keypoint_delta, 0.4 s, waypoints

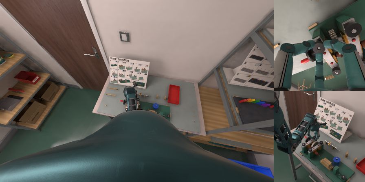R -67 786 378, 0 100 0, 32 0 -95, 22, tips 0 -20 152, 17 10 152, -16 9 152. Base. Camera 912, 0 87 50, 100 0 0

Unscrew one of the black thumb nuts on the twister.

R500497500500500484500500516t500526485i470482477m529483478 B500500500
